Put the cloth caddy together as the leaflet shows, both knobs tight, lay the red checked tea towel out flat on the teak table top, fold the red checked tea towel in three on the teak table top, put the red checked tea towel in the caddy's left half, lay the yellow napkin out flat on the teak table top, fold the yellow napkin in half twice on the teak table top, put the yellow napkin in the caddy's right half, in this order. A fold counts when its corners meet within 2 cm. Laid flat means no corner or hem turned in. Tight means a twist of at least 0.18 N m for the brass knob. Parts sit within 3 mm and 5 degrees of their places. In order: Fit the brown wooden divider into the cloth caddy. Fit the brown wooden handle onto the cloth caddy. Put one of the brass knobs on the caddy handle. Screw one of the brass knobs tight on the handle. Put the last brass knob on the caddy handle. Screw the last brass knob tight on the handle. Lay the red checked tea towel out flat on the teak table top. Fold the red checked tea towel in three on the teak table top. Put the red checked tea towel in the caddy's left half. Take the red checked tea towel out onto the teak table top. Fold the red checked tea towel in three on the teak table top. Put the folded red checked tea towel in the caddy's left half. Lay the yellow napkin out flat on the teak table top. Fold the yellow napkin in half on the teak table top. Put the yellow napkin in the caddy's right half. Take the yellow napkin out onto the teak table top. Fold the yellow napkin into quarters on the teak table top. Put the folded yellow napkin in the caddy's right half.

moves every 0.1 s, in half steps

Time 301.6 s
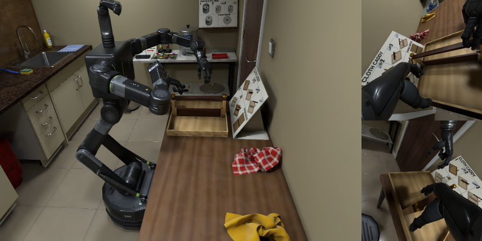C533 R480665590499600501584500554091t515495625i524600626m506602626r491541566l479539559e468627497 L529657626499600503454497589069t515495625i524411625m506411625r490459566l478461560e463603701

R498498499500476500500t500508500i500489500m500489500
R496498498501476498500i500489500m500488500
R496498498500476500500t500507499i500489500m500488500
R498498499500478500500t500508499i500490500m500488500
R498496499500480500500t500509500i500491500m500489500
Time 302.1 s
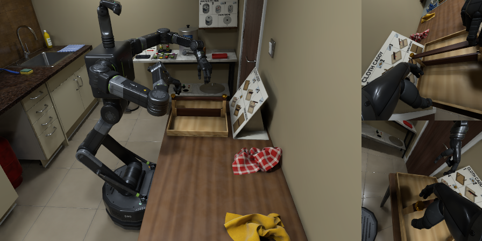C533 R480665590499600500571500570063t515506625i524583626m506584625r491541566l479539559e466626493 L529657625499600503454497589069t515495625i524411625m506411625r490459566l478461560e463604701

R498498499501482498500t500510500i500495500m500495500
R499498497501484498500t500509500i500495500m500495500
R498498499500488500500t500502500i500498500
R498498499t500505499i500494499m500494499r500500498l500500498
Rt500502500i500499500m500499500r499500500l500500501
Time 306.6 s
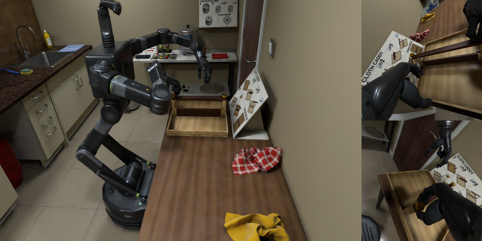C533 R480665590500600501588500548021t513529623i525565625m506565625r490542556l478542551e468628499 L529657626499600503454497589069t515495625i524411625m506411625r490459566l478461560e463603701

R498498495500510500500
R498498495498510499500
R500498496498508499500
R500498496500508500500
R498498495500510500500t510526490i497484494
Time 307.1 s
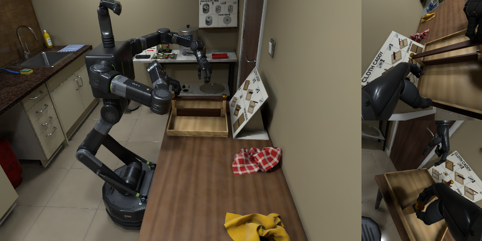C533 R480665590500600501590500543021t513530624i525565625m506565625r490543556l478542551e469628501 L529657626499600503454497589069t515495625i524411625m506411625r490459566l478461560e463603701

R498498495500510500500
R500498496500508500500
R500496496500508500500
R498496495500510500500e506494510
R500498496498510499500
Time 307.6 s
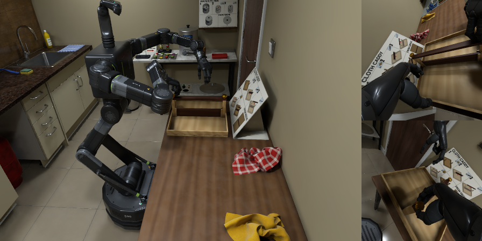C533 R480665589499600501593500537020t513530624i525564625m506565625r490543556l478542551e470629502 L529657626499600503454497589069t515495625i524411625m506411625r490459566l478461560e463604701

R499498497499508497500
R499496497501508498500
R498496495500510500500
R500498496500510500500t511526490
R499498497500510500500
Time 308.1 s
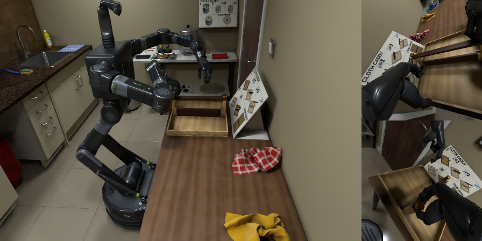C533 R480665589500600501595500532020t513529624i525564625m506565625r490543556l478542551e470628504 L529657626499600503454497589069t515495625i524411625m506411625r490459566l478461560e463604701

R497498496500500500500
hold
hold
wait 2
Rt511526489i495483494
R496498498500506500500
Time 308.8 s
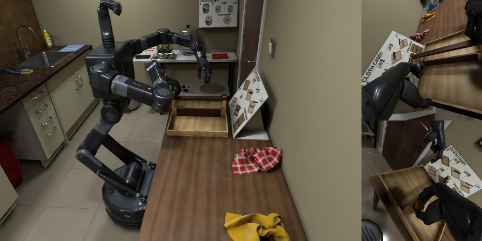C533 R480665589500600501594500533021t514529624i525565625m506565625r490543556l478542551e470628504 L529657626499600503454497589069t515495625i524411625m506411625r490459566l478461560e463604701

R496498498500510500500
R497498496500512500500
R499498497500512500500
hold
hold
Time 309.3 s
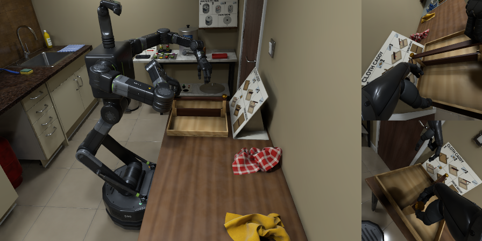C533 R480665590500600501596500527022t515529623i524565625m505565625r490543556l478542551e471629506 L529657626499600503454497589069t515495625i524411625m506411625r490459566l478461560e463604701

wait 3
Rt505514496i498492498m500492497
Rt500501500i500499500m500499500
R497498496t500499500i500501500m500501500
Rt501499500i500502500m500502500
Rt501499500i500502500m500502500
Rt501498500i499502500m500502500
Rt500491500i499508500m500508500r500500503l500499503
Rt500489500i499513499m500510500r500499503
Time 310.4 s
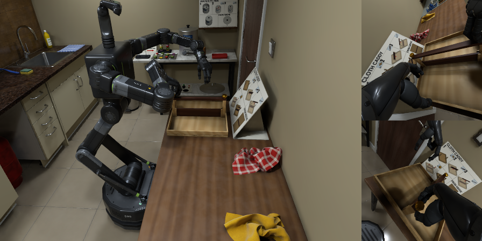C533 R480665589500600501597500526035t515522624i523573626m505572625r490542557l478541552e471629506 L529657625499600503454497589069t515495625i524411625m506411625r490459566l478461560e463604701

Ri500509500m501509500r500498507l501498506
Rt500495501i500503500r500499504l500499503
hold
Rr500500502l500500502
hold
Rr500500502
Rr500500502l500500502
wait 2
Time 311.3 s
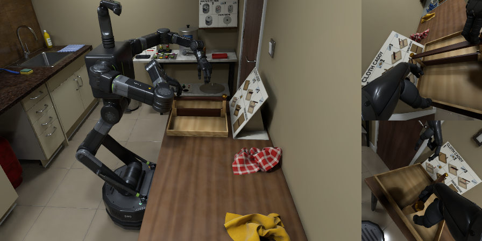C533 R480665589500600501597500526049t515515625i523578626m506579625r490541565l478540559e471629506 L529657626499600503454497589069t515495625i524411625m506411625r490459566l478461560e463604701

R499482497t500497500i500503500m500503500r500499501l501499501 L497492496500494500500t500502500i500499500m500498500
R497464496t500498500 L494484495500488500500t500504500i500496500m500496500
R497450494501504498500t500493500i500507500m500507500 L492474494500482500500t500504500m500496500
R500446487500506500500t500498500i500502500m500502500e511450497 L489468492501476498500i500497500
R509446462500512500500t500493500i500506500m500506500e503422468 L489464492501470498500t500505500i500495500m500495500
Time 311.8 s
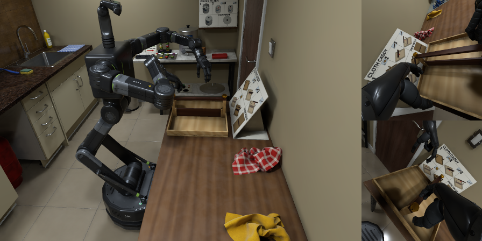C533 R480657588500600501597500524059t515510625i523584626m506584625r490540566l479539560e472624506 L528653625499600503444497583077t515499625i524407625m506407625r490459566l478461560e462601702

R519448433500516500500t500497500i500502500m500502500 L489462490500468500500i500496500m500496500
R526456407502520501500t500492500i500508500m500508500e471456417 L489464490500466500500t500506500i500494500m500494500
R530466399502520501500t500497500i500503500m500503500 L489468487500466500500i500497500m500497500
R531472401500518500500t500493500i500508500m500508500 L489468487500466500500t500506499i500494500m500494500
R527474408500514500500t500496500i500504500m500504500 L490468488500466500500t500503499i500497500m500496500
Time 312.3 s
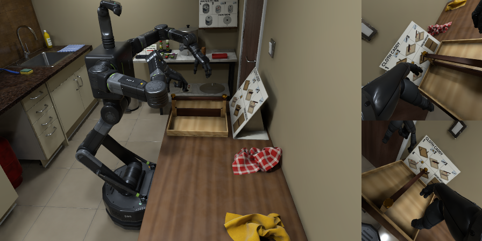C533 R487647568500600502600500509073t515503625i523591626m506591625r490540566l479539560e466613487 L526645623498600502422497563092t515507625i524399625m506400626r490459566l478461560e461597703

R526476412500512500500t500492500i500508500m500508500 L492472489500466500500t500505499i500495499m500494500
R524476411500510500500t500496500i500503500m500504500 L495474488500464500500t500504499m500496500e510474485
R525480409498510499500t500493500i500506500m500506500 L496476487502464501500
R526482407498512499500 L495478484502466501500
R524484406500512500500t500495499i500505499m500505500e437490444 L495480484501466498500
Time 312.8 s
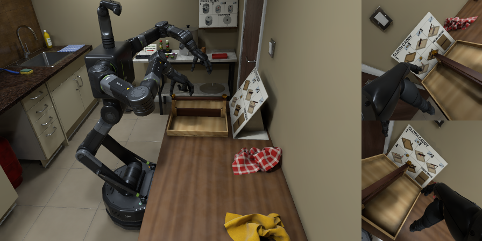C533 R493642546500600501600500499092t515493624i524601626m507600625r490540566l479539560e451612470 L525639620497600502407497537096t515512623i524394624m506394626r490459566l478461560e463591699

R523482408500512500500 L497482485501466498500
R520486414500510500500t501497499i500504499m500504500 L497484485500468500500
R517492423500510500500i500502500 L497488485500472500500
R512496438500508500500t500497499i500502499m500503499 L497492489500478500500
R508496455m500502500 L497494492500484500500
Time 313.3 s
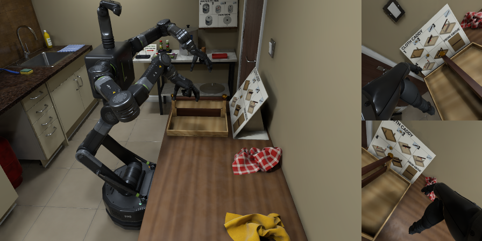C533 R499640525500600502600500490096t515489623i524604625m507605625r490540566l479539560e437611460 L524636617498600501401497512096t515512623i524394624m506394626r490459566l478461560e468588693

R504498475498502499500
Ri500501500
hold
hold
R497498501
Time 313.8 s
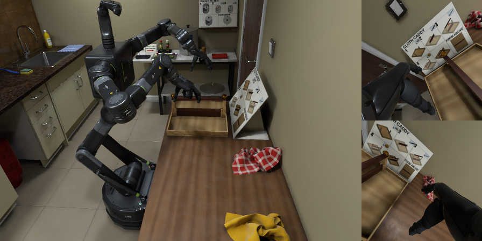C533 R500640522500600501599500489096t515488623i524606624m507606625r490540566l479539560e435611458 L524636617497600501400497509096t515512623i524394624m506394626r490459566l478461560e468587692

hold
hold
R496496503
hold
hold
R499498502
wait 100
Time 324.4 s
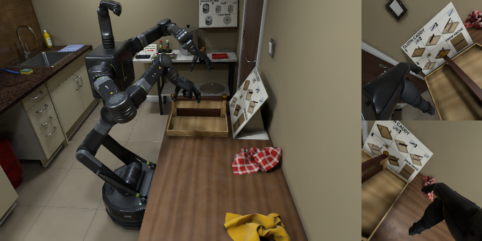C533 R499639522500600501599500489096t515488623i524606624m507606625r490540566l479539560e435611458 L524636617497600501400497509096t515512623i524394624m506394626r490459566l478461560e468587692

B501496500
B502489500
B504481500
B506472500
B507464500
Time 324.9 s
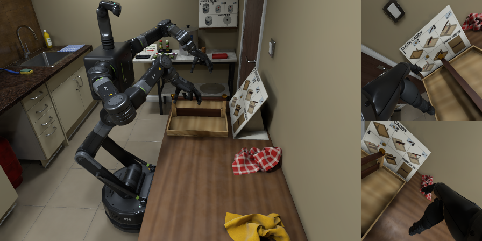C533 R500639515500600501599500489096t515488623i524606624m507606625r490540566l479539560e436611450 L525636610497600501400497509096t515512623i524394624m506394626r490459566l478461560e469587684

B508458500
B509452500
B510447500
B511443500
B512440500
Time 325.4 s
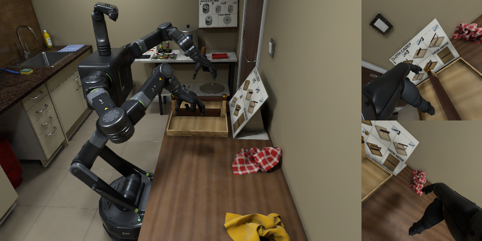C533 R502639487500600501599500489096t515488623i524606624m507606625r490540566l479539560e438611423 L527636582497600501400497509096t515512623i524394624m506394626r490459566l478461560e471587657

B513438500
B513436500
B513436500
B512438500
B512441500
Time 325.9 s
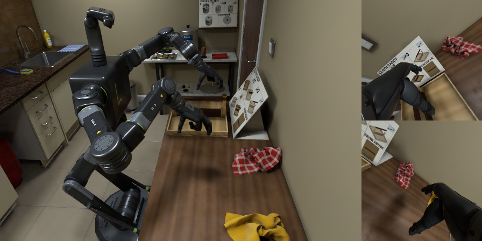C533 R506640451500600501599500489096t515488623i524606624m507606625r490540566l479539560e442611388 L531636545497600501400497509096t515512623i524394624m506394626r490459566l478461560e474587622

B511445500
B510449500
B509455500
B507462500
B506469500
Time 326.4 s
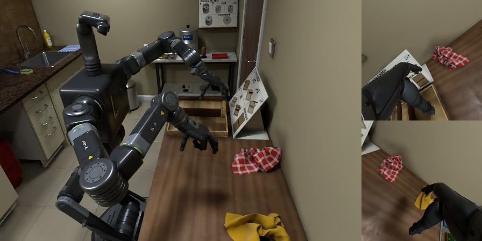C533 R508640424500600501599500489096t515488623i524606624m507606625r490540566l479539560e444611361 L533636518497600501400497509096t515512623i524394624m506394626r490459566l478461560e477587595

B505476500
B503485500
B501493500
hold
hold
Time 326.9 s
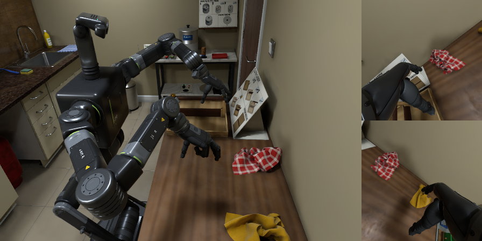C533 R508639417500600501599500489096t515488623i524606624m507606625r490540566l479539560e445611354 L533636511497600501400497509096t515512623i524394624m506394626r490459566l478461560e477587588

hold
hold
hold
hold
hold
